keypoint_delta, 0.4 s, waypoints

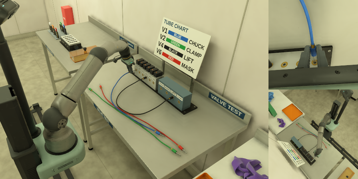R -31 839 1448, 21 97 14, -55 0 84, 13. Base. Camera 907, 0 57 82, 100 0 0

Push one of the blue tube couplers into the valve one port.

R508500505492499512507499490
